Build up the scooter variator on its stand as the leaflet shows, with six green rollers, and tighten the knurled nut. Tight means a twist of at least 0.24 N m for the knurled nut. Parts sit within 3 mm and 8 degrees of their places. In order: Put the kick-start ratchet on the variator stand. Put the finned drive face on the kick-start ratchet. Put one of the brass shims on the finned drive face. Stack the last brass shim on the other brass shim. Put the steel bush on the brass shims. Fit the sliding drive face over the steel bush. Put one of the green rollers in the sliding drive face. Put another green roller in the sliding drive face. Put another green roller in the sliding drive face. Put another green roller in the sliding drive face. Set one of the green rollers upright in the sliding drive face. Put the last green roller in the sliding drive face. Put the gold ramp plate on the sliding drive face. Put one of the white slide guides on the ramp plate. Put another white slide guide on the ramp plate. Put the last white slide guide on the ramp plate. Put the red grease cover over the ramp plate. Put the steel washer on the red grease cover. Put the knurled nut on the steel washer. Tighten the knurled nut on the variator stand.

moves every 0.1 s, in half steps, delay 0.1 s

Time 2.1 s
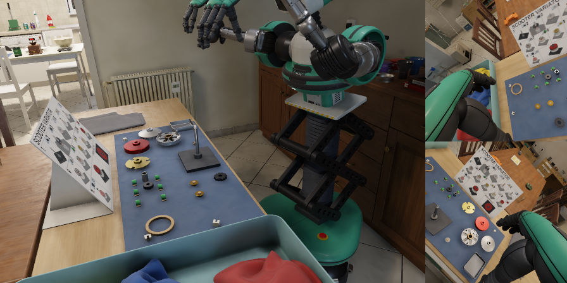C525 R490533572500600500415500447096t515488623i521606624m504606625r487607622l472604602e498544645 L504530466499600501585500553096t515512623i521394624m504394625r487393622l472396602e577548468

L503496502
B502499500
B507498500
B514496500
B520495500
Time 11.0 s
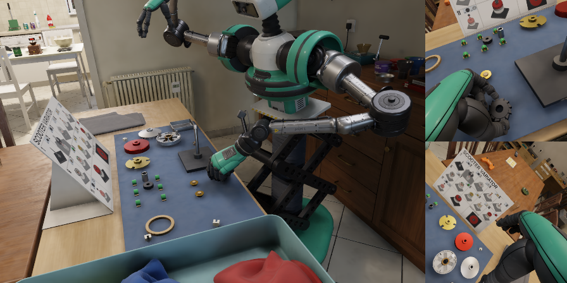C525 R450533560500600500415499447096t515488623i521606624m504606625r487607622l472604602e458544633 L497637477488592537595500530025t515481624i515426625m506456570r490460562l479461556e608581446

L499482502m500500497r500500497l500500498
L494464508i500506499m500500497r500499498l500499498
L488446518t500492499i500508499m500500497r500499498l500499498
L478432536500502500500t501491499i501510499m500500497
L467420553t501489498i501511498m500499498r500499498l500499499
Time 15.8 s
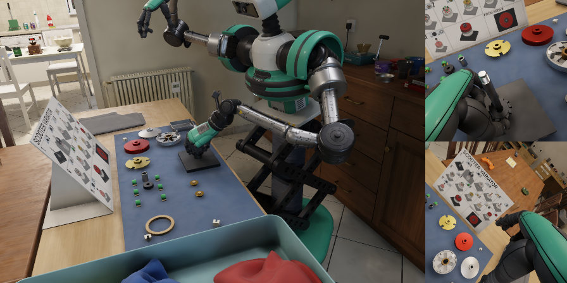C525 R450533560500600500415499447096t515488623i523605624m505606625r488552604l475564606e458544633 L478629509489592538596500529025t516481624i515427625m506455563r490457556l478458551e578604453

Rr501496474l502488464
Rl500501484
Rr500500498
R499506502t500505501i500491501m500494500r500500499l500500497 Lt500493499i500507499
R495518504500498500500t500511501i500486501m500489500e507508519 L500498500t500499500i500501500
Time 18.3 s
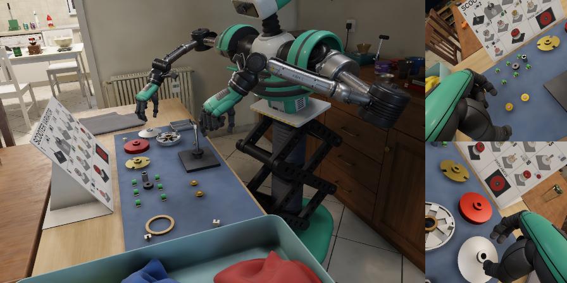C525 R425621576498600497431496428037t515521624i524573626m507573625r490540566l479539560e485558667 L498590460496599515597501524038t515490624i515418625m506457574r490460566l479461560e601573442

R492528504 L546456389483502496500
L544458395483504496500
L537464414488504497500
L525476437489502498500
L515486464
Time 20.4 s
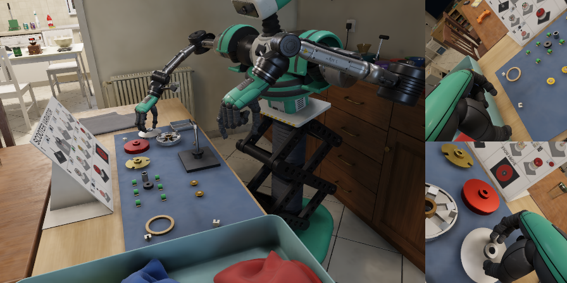C525 R423633576497600496432495427037t515521624i524573626m507573625r490540566l479539560e482560665 L510579430500600500598500521038t515490624i515418625m506457574r490460566l479461560e612562444

R500510500
R500500500
hold
Rt500500501
hold
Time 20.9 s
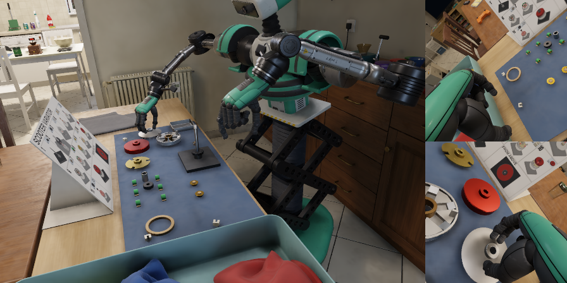C525 R423633576497600497432496427038t515520624i524573626m507573625r490540566l479539560e482561665 L510579430500600500598500521038t515490624i515418625m506457574r490460566l479461560e612562444

hold
Rt500501500
Rt500506500i500495500m500496501
R501498503t500511500i500489500m500491501
Rt500513500i500488500m500488500
Rt500505499i500497499m500498499r500500499
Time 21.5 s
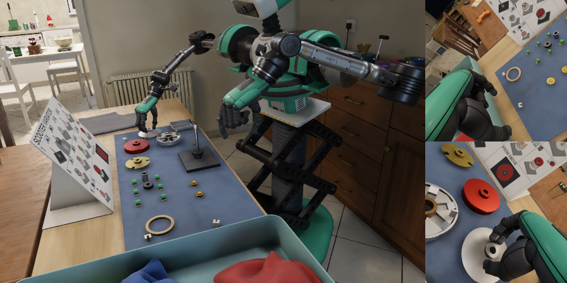C525 R423633577497600497432496427029t515524625i524568626m507569626r490540566l479539560e482560665 L510579430500600500598500521038t515490624i515418625m506457574r490460566l479461560e612562444

Rt501508497i499497498m500498498r500500498l500501498
Rt501512496i499495498m499496497r500500497l500500497
Rt501512496r500500497l501500497
Ri499493498m500494498r500500497l501500497
Rr500500497
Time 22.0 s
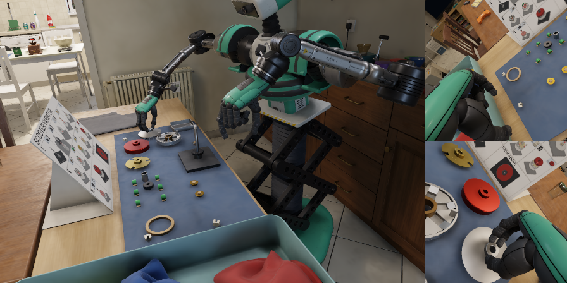C525 R423633577497600497432496427020t515530624i524564625m506565625r490540563l479539557e482560666 L510579430500600500598500521038t515490624i515418625m506457574r490460566l479461560e612562444

R500498500r500500497l500500498
R502494501r500500497l500500498
R502488501
R503476495r500501497l500501498
R514460483
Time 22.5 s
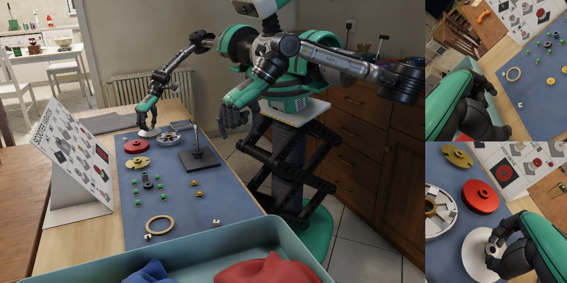C525 R423631577497600496432496427019t515529624i524564625m507564624r490540559l479539553e482560666 L510579430500600500598500521038t515490624i515418625m506457574r490460566l479461560e612562444

R528446466
R550440444m500496499r499501499l500501499
R566440424
R576444412
R579444408r500502499l500501499
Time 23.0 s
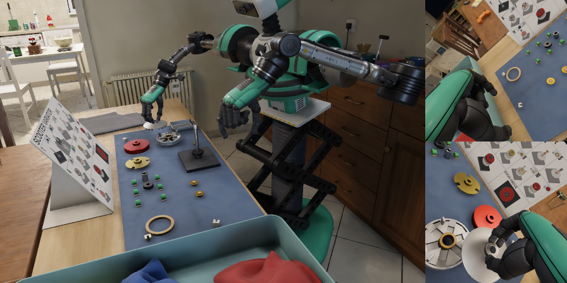C525 R435617563497600496432495427019t515530624i524564625m507564625r490541557l478541552e480560664 L510579430500600500598500521038t515490624i515418625m506457574r490460566l479461560e612562444

R581444408
R580444409e429530416
R580444409e426526399
R579446408e428520381
R576448412e437512371
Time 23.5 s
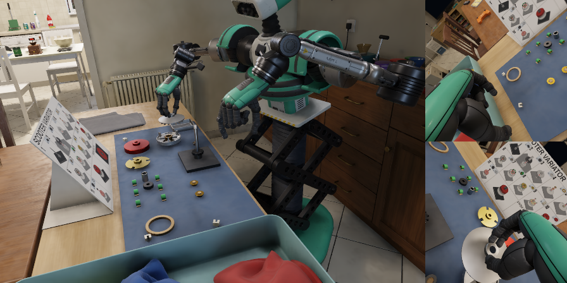C525 R456603539497600496432495427019t515530624i524564625m507564625r490543556l478542551e463568646 L510579430500600500598500521038t515490624i515418625m506457574r490460566l479461560e612562444

R568454425
R550466447
R530478467500498500500
R512490486
R504498498
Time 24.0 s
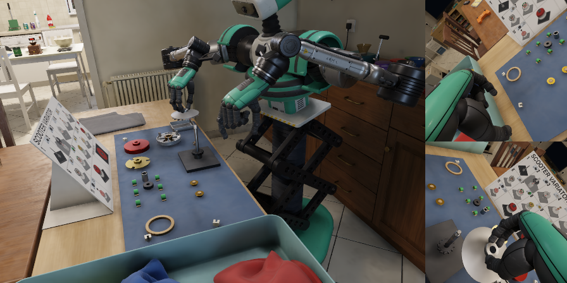C525 R469594523497600497432495426019t515530624i524564625m507564625r490543556l478542551e452570619 L510579430500600500598500521038t515490624i515418625m506457574r490460566l479461560e612562444

hold
hold
R508498488
R517500475
R529502457503500499500
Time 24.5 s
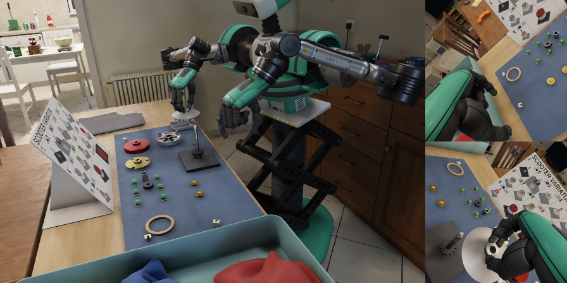C525 R470594522497600497433495426019t515530624i524564625m507564625r490543556l478542551e452570617 L510579430500600500598500521038t515490624i515418625m506457574r490460566l479461560e612562444

R537504448t500511498m499495498
R535504451
R526506465
R515508481
R504512493
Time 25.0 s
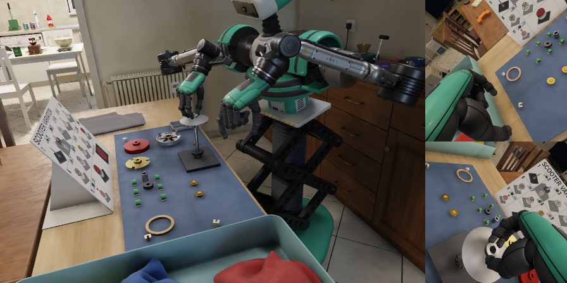C525 R478596511497600498433497426019t514530624i524564625m506564625r490543556l478542551e451571601 L510579430500600500598500521038t515490624i515418625m506457574r490460566l479461560e612562444

R500518500e500502507
R499522502
R502518501
R502512501
hold
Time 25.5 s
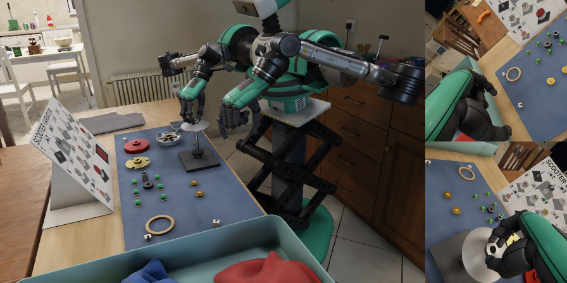C525 R478601511497600498432497426019t514530624i524564625m506564625r490543556l478542551e451572601 L510579430500600500598500521038t515490624i515418625m506457574r490460566l479461560e612562444

hold
hold
hold
R500510500
R502524501
R502544501
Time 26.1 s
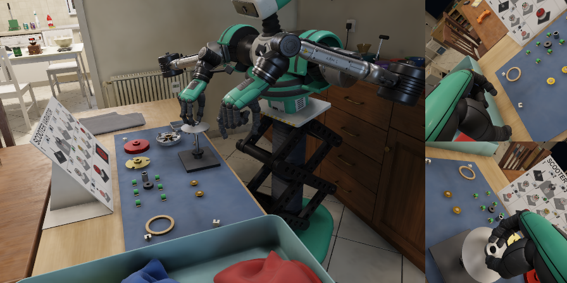C525 R478603510497600498432496426019t514530624i524564625m506564625r490543556l478542551e451573601 L510579430500600500598500521038t515490624i515418625m506457574r490460566l479461560e612562444

R502556501
R502564501
R502562501
R501550503e504516508
R501536503
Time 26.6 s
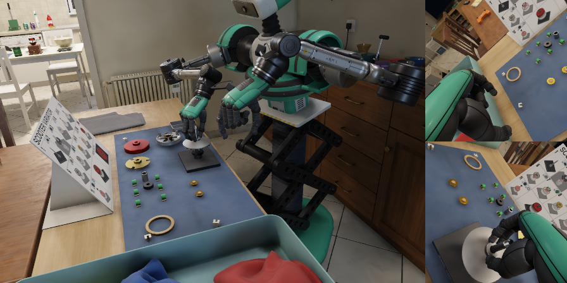C525 R478618510497600498433497426019t514530624i524564625m506564625r490543556l478542551e453580603 L510579430500600500598500521038t515490624i515418625m506457574r490460566l479461560e612562444

R502520501
R502510501
hold
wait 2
Rt501505499i499497499m500497499
Rt501500500i500499500m500499500
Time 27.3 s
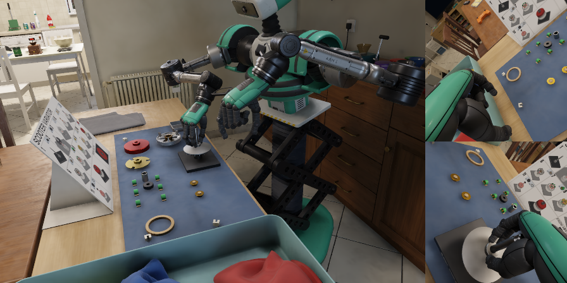C525 R478622510497600498432496426019t514530624i524564625m506564625r490543556l478542551e453582604 L510579430500600500598500521038t515490624i515418625m506457574r490460566l479461560e612562444

Rt500499500i500501500m500501500
R502496501t500498500i500501500m500502500
Rt500498500i500502500m500502500
R500494500t500497500i500502500m500502500
R500492500t500492500i500507500m500507500r500499504l500499503
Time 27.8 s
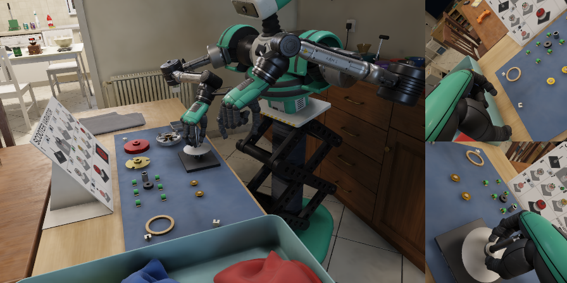C525 R478622511497600498433496426024t514528624i524566625m506567625r490543556l478542551e453581604 L510579430500600500598500521038t515490624i515418625m506457574r490460566l479461560e612562444

R500484500m500506500
R500462500r500498507l501498506
R500436500m501501500r500500504l500499503
R500414500t501500500r500501503l500500503e491460484
R498404499r500500502l500500502e491452482
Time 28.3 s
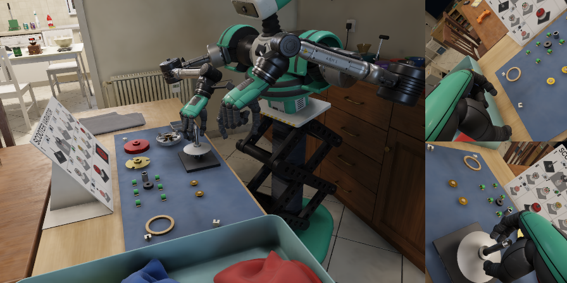C525 R478614511497600498433496426038t514520624i524573625m506573625r490541563l478540556e453579603 L510579430500600500598500521038t515490624i515418625m506457574r490460566l479461560e612562444

R500420500
R500444500
R500472500r500499501l501500501
hold
Rr500499501
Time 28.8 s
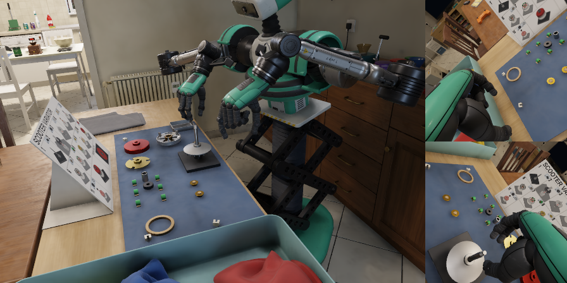C525 R478596510497600498433496426038t515521624i524573625m507573625r490541565l478540558e451570600 L510579430500600500598500521038t515490624i515418625m506457574r490460566l479461560e612562444

Rl500499501
Rr500500501
Rt500496501i499505501m499496498
Rt500487502i497516502m498483487
Rt500476500i494525500m499471467
Rt500473498i493524498m501477459
Rt500480497i494516497m501490466
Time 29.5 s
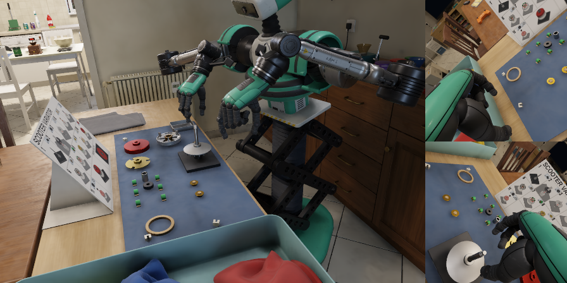C525 R478596510497600498433496426050t515507626i521590627m505554609r490540566l478539560e451570600 L510579430500600500598500521038t515490624i515418625m506457574r490460566l479461560e612562444

Rm501498485
Rm500499494
Rm500500497
Rt500502501i500497501
R501504496t500508501i500492501
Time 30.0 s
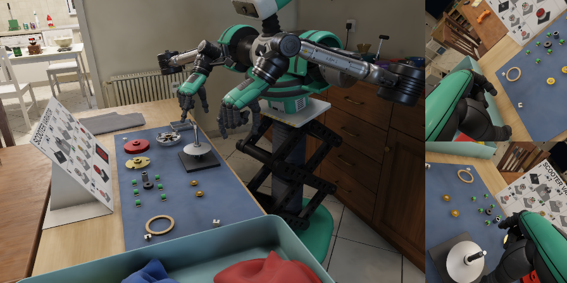C525 R478596510497600498432496426071t515488623i515604624m506543575r490540566l478539560e451570600 L510579430500600500598500521038t515490624i515418625m506457574r490460566l479461560e612562444

R498510489t500511502i500488501
R498522477t500514501i500491500
R500530468i500495498
R499536463i500493490
R497538462t500501497i500489483
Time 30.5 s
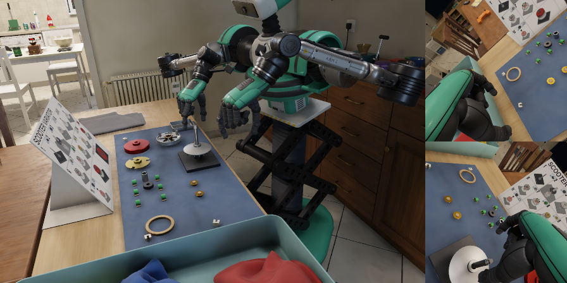C525 R478602505497600498432497426047t515504625i515589625m506544574r490540566l478539560e452572597 L510579430500600500598500521038t515490624i515418625m506457574r490460566l479461560e612562444

R497538462500500500500t500505492i501490484
R497536462t501511484i502491491
R497536462t501510484i501495497
R497538462t501510490i501496500
R500538461t500504499i500499500e511510473
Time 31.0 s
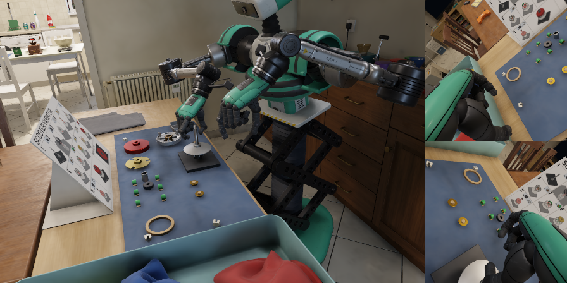C525 R476612495497600499432497426028t516516609i517573607m506544574r490540566l478539560e454577589 L510579430500600500598500521038t515490624i515418625m506457574r490460566l479461560e612562444

R500538461500500500500t499501499i500495499m500500499r500500499l500500499e511508473
R497536462t500500499i500498500m501500500r499500500l501500500
R497538462t500501498m500500501r499500500
R497538462498500499500t501502499m500500501r500500501
R498538460t500503499i500497499m500500499r500500499l500500499
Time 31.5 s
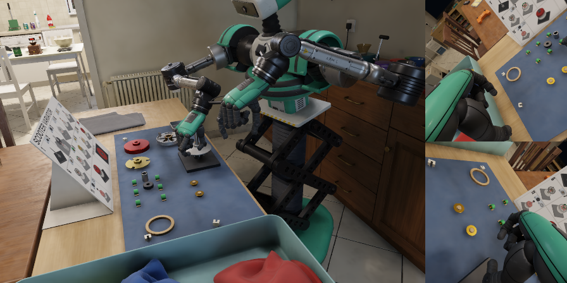C525 R476622484498600499432498426023t516519607i517570608m506544575r489540566l479539560e457580581 L510579430500600500598500521038t515490624i515418625m506457574r490460566l479461560e612562444

R497536462t500501500i500501500m500500499r501500500l500501500
R497536462t500501500i500499500l500501500
R499536463t501502500i500502500l500500501
R499534466i500501500
R498524474500500500500t500501500
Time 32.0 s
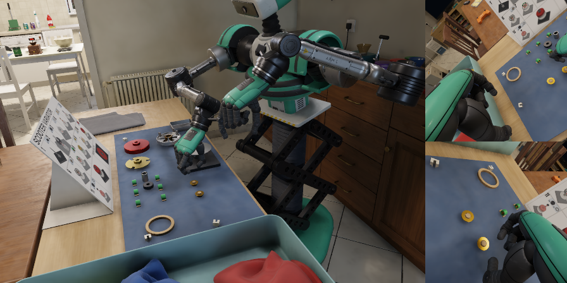C525 R475632474498600499432498426019t517523606i517570607m506544574r491540566l479539560e462584574 L510579430500600500598500521038t515490624i515418625m506457574r490460566l479461560e612562444

R498514484
R500506493
hold
hold
hold
R500508500e498496499
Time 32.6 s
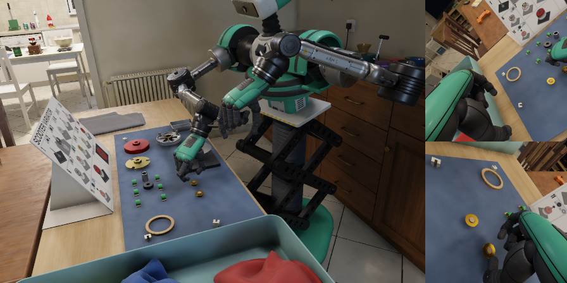C525 R474635471498600499433498426019t517523606i517571607m506544574r491540566l479539560e464586571 L510579430500600500598500521038t515490624i515418625m506457574r490460566l479461560e612562444

R500514500
R500520500
R500522500498502499500
R500520500
R500512500
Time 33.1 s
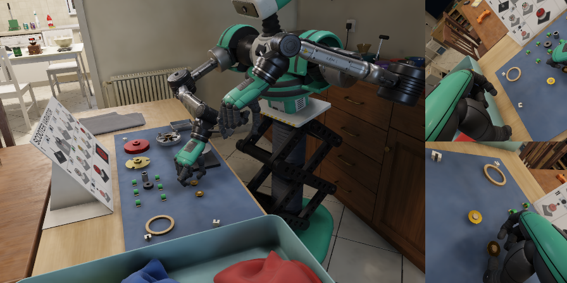C525 R474640470499600499432498427019t517523606i517571607m506544574r491540566l479539560e464587571 L510579430500600500598500521038t515490624i515418625m506457574r490460566l479461560e612562444

hold
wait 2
R499500502t500505500i500495500
Rt501511500i501489500
Rt500511500i501489500
Rt500499500i500500499l500500499
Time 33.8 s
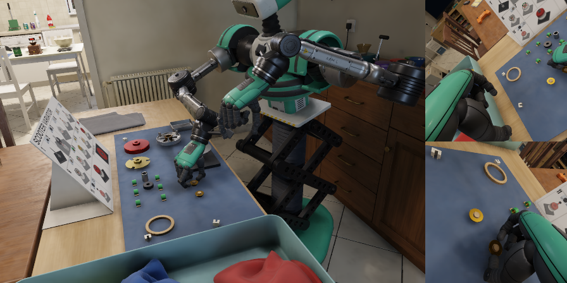C525 R474641471499600498432498427012t517528606i517566608m506544574r491540566l479539560e465588571 L510579430500600500598500521038t515490624i515418625m506457574r490460566l479461560e612562444

Rt500499499i500499498m500500499r499500498l500500498
R502502501t500500498m500500497r499500497l501500497
Rt501503498i501497499r500500497
R502496501m500500497r500500497l501500497
R500488500t501503500i501497500m500500497
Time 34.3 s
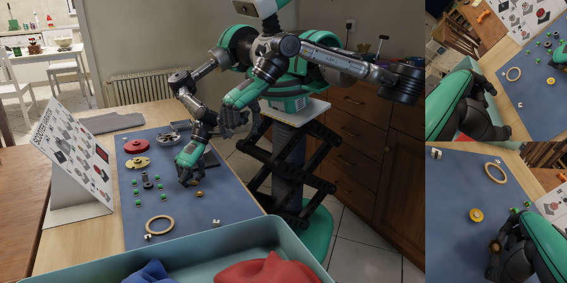C525 R474641471499600498432498427011t517529605i518564607m506544571r490540563l479539557e465588571 L510579430500600500598500521038t515490624i515418625m506457574r490460566l479461560e612562444

R499480502i500497500m500500497r500501498l500501498
R498458513i500496499
R499434531t500504499r500501499
R497410554r500501499e466462540
R497398573e461454554
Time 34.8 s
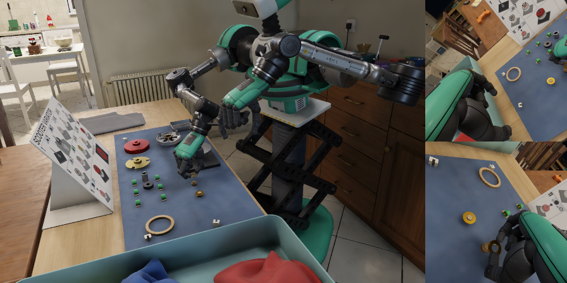C525 R474632474499600498432498427009t518529607i518563608m506544568r490541561l479540555e462585573 L510579430500600500598500521038t515490624i515418625m506457574r490460566l479461560e612562444

R497396583
R497402580
R496424563
R498450542
R501476520
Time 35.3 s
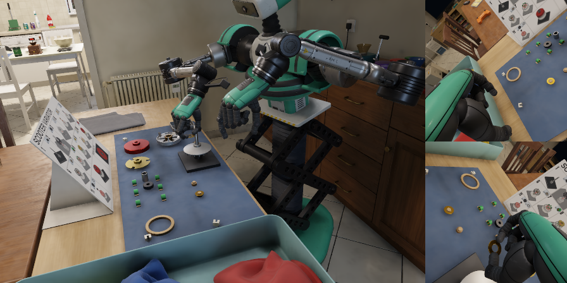C525 R474607493498600497432497427009t518529607i518563608m506544568r490541560l479540555e454575588 L510579430500600500598500521038t515490624i515418625m506457574r490460566l479461560e612562444

hold
R500498500
hold
hold
hold
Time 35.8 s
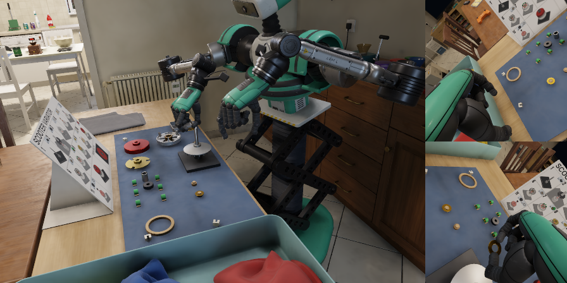C525 R474604495499600498432498427009t518529607i518563608m506544568r490541560l479540555e453574589 L510579430500600500598500521038t515490624i515418625m506457574r490460566l479461560e612562444

R503500509503500499500
R506500523504500501500
R508500542507500500500
R511500556508500498500e492492533
R512502557508500498500
R510504550508500498500
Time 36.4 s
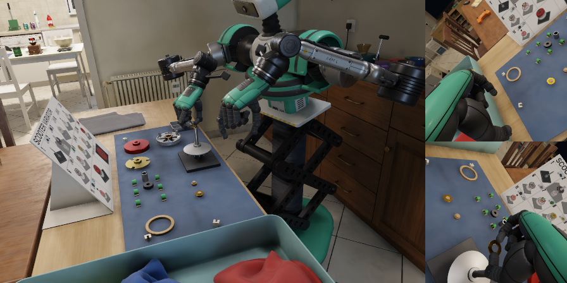C525 R476605503499600503432501427009t518529607i518563608m506544568r490541560l479540555e452573594 L510579430500600500598500521038t515490624i515418625m506457574r490460566l479461560e612562444

R508508532
R503510514504500501500
R501514506
R500518500501500498500
R500522500498500496500
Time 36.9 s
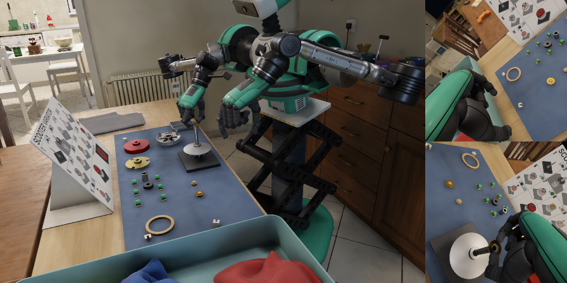C525 R477607511499600507432505427009t518529607i518563608m506544568r490541560l479540555e452574598 L510579430500600500598500521038t515490624i515418625m506457574r490460566l479461560e612562444

R499524502496500495500
R499522502490500491500
R499520502484500484500
R501524503483500482500
R501532503487500487500
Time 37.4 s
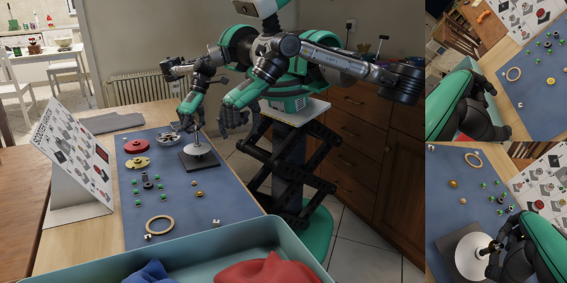C525 R477613510507600500432505427009t517530607i518563608m506544568r490541560l479540555e453578604 L510579430500600500598500521038t515490624i515418625m506457574r490460566l479461560e612562444

R500538500493500493500
R502540501
R502534501e503508507
R502526501
R502516501
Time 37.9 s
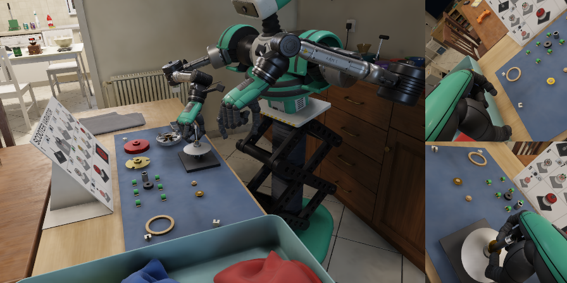C525 R477622511514599495433505426009t517530606i518564608m506544568r490541560l479540555e454583610 L510579430500600500598500521038t515490624i515418625m506457574r490460566l479461560e612562444

R500508500
R500504500
hold
hold
L513500487500496500500
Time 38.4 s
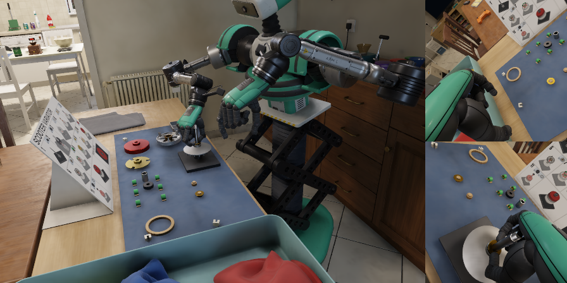C525 R477625510514599494433505426009t517530606i518564608m506544568r490541560l479540555e454584611 L510579430500600500598500521038t515490624i515418625m506457574r490460566l479461560e612562444

R502498501t500501500i500499500 L532500471500492500500
R502496501t500499500i500501500 L558498450500484500500
Rt500498500i500502500 L580498431500478500500
R500496500t500497500i500502500 L594496418500474500500
R500494500t500497500i500503500 L599498415500472500500
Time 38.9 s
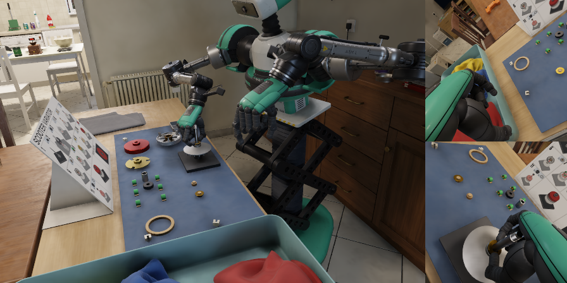C525 R477625510514599494433505426010t517529606i518565608m506544568r490541560l479540555e454584611 L521579420500600500595500531038t515490624i515418625m506457574r490460566l479461560e623548452

R500488500t499494501i499506500m500500503r500500502l500500502 L596500415500474500500
R500480500t499495500m500500504r500498503l500499503 L588500420500476500500
R501458498t500497500m500500505r500499504 L567498439498482499500
R501436496r500499503l500499502 L545500463498488499500
R500430478m500500502l500500502 L521500483
